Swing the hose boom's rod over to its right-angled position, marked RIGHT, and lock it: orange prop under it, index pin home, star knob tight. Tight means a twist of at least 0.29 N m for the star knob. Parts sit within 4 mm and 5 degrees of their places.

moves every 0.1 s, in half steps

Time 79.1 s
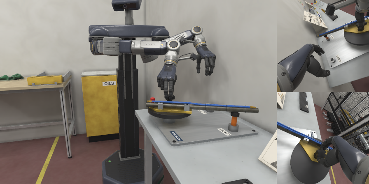C514 R532551448500600499462499408033t517524624i524572625m508572625r490543556l478542551e464495485 L583531493500600500472500596069t515495625i524411625m506411625r490460566l479461559e510505507

hold
Re501494501
Re503478503
Re506460506
Rt502535486m498481492e509454508
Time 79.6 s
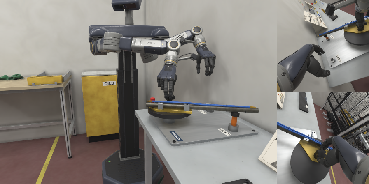C514 R532551448500600499462499408033t517524624i524572625m508572625r490543556l478542551e465490486 L583531493500600500472500596069t515495625i524411625m506411625r490460566l479461559e510505507

Re510456510
Re510456513
Re513458515
Re514462517
R499496507500502500500e514474514
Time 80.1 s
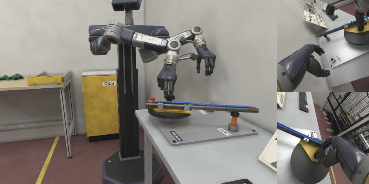C514 R532551448500600499461499408033t517524624i524572625m508572625r490543556l478542551e467479489 L583531493500600500472500596069t515495625i524411625m506411625r490460566l479461559e510505507

R499496507500506500500e513492510
R499496507500512500500e516506507
R499496507500516500500
R500498506500518500500
R500498506500518500500
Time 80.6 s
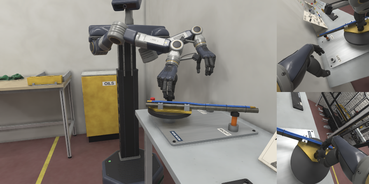C514 R532551448500600499450499414033t516524624i524572625m508572625r490543556l478542551e471479491 L583531493500600500472500596069t515495625i524411625m506411625r490460566l479461559e510505508

R500498506500518500500
R500498506500518500500
R500496506500516500500
R500496506500512500500
R499496507500508500500
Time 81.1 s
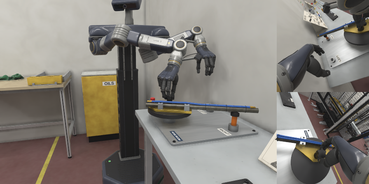C514 R532551448500600499439499421033t515524624i524572625m508572625r490543556l478542551e475482493 L583531493500600500472500596069t515495625i524411625m506411625r490460566l479461559e510505507

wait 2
Rt503526492i498484496m498486495
Rt501508499i499495499m499496499
Rt500499500i500501500m500501500
Rt500498500i500502500m501502500
R500498506t500497500i500503500m501502500
Rt499495500i500503500m500503500
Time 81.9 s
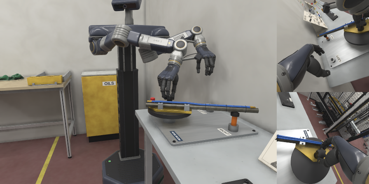C514 R532551448500600499437499422040t515521624i525576625m508576625r490543556l478542551e476482493 L583531493500600500472500596069t515495625i524411625m506411625r490460566l479461559e510505508

Rt500485500i499511500m499511500r500499502l500499501
Ri499512500m498512500r500498506l501498505
Rt500493500i499506500m498506500r500498504l500498504
Ri500499500m499499500r500498506l501499506
Rm500496500r500499505
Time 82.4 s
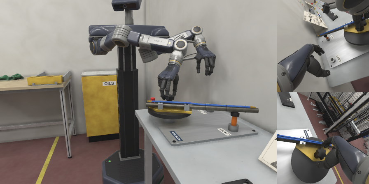C514 R532551448500600500437499422061t515509624i524585626m506585626r490540562l478540557e476482493 L583531493500600500472500596069t515495625i524411625m506411625r490460566l479461559e510505508

Rt500501500l501499504
Rl500500502
R496494501500496500500r500500501l500500501
R496490501500494500500m500501500r500500501
R497488503500492500500
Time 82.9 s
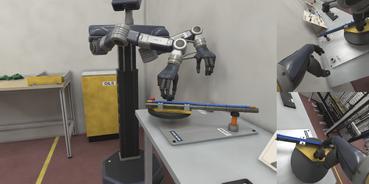C514 R532549448500600500440499420059t515510624i524584626m507584626r490540566l479539559e475481493 L583531493500600500472500596069t515495625i524411625m506411625r490460566l479461559e510505508

R497486503500490500500t500499500i500501500e490484499
R497486503499490499500
R497488503499488499500
R497492503500484500500
R497494503501482499500
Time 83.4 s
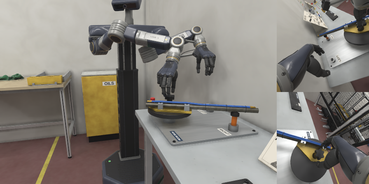C514 R532547449500600499451499413060t515509624i524584626m507584626r490540566l479539559e471477492 L583531493500600500472500596069t515495625i524411625m506411625r490460566l479461559e510505508

R497496503501480499500
R499496501500478500500
R497496500499474501500
R497498503500472500500e476484493 L499498501
R497498503500470500500
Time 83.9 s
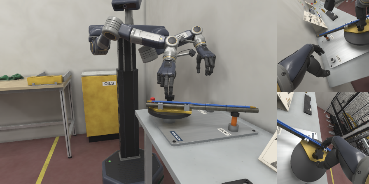C514 R532546449500600500473500404060t515509624i524584626m507584626r490540566l479539559e465474489 L583531493500600500472500596069t515495625i524411625m506411625r490460566l479461559e510505508

R497498503500468500500
R499498501500466500500
R499496501500466500500
R499496501500464500500
R499498501500462500500e466492492
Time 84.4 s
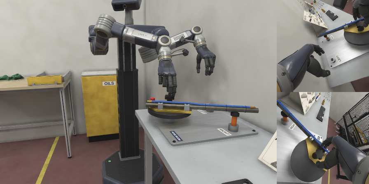C514 R532546449499600499506500400060t515509624i524584626m507584626r490540566l479539559e456471486 L583531493500600500472500596069t515495625i524411625m506411625r490460566l479461559e510505507

R497500500501464499500
R496498501501464499500
R497498503499462499500
R500500503499464499500e469504492
R500500503500464500500
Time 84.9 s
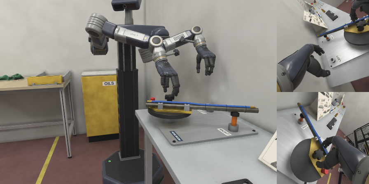C514 R532546448500600499541499409060t515509624i524584626m507584626r490540566l479539559e447471484 L583530493500600500472500596069t515495625i524411625m506411625r490460566l479461559e510505507

R500498503500462500500
R499500501500462500500e469512492
R499500501500462500500
R500498503501462499500
R499498501501462499500t500501500
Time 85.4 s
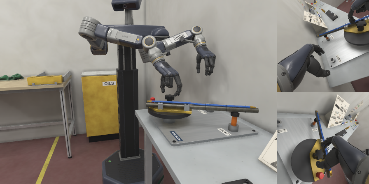C514 R532546449500600500571500430060t515509624i524584626m507584626r490540566l479539559e438474482 L583531493500600500472500596069t515495625i524411625m506411625r490460566l479461559e510505508

R497500500500464500500
R499502501500466500500e484526493
R500500503499468499500
R499500504500470500500i500499500m500499500
R497500503500472500500
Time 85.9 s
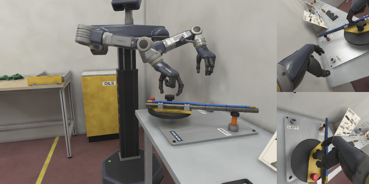C514 R532546449500600500589500455059t515510624i524584626m507584626r490540566l479539559e433482480 L583531493500600500472500596069t515495625i524411625m506411625r490460566l479461559e510505508

R499500501500476500500
R500502503500478500500
R500502503500480500500
R499502501500484500500
R499502501500486500500t500502500m500499500
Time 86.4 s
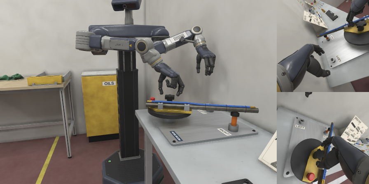C514 R532547448500600500596500472059t515510624i524584626m507583626r490540566l479539559e433489479 L583531493500600500472500596069t515495625i524411625m506411625r490460566l479461559e510505508

R499508501500490500500t500507500i500497500m500497499r500500499
R500512503500492500500t500501500i500500499m500499500r500501500
R499514504500492500500t500508500i500496500m500496500r500500499l500500499
R500510503500494500500t500498500i500499500m499500500r500500501l501500500e506504500
R500504503e506498500
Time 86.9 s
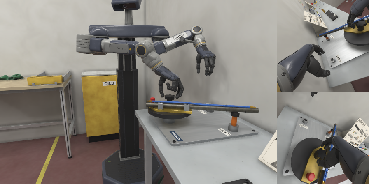C514 R532550448500600500598500479050t515515624i524580625m506580625r490540566l479539559e433492479 L583531493500600500472500596069t515495625i524411625m506411625r490460566l479461559e510505508

Ri500501500m500501500l500500501e503504500
hold
R499498501
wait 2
R497500503t500506500i500495500m500495500
hold
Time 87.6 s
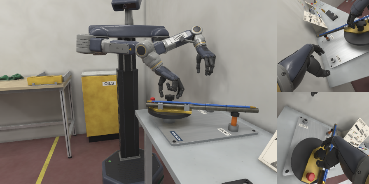C514 R532550449500600500598500479052t515513624i524580625m506580625r490540566l478539560e433492479 L583530493500600500472500596069t515495625i524411625m506411625r490460566l479461559e510505507

Ri500495500m500495500
Rt500504500i500495500m500498500
Rt500504500i500495500m500500499
Ri500499500m500501500
Rt500499500i500499500m500499500
Rt501514497i499492498m500492498r500500498l501500499
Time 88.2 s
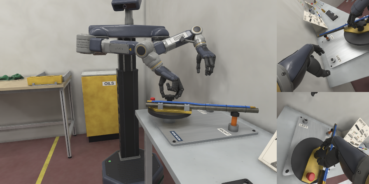C514 R532550449500600500598500479042t515519624i524575626m506578625r490540566l478539560e433492479 L583531493500600500472500596069t515495625i524411625m506411625r490460566l479461559e510505507

Rt503529492i498484497m499484496r500500497l501500497
Rt504539485i498478494m499480493
Rt505535487r500500497l501500497
Rt505536486i497478494m500479493r500500497l500500498
Rt505533488i497479495m500480494r500500497l500500498
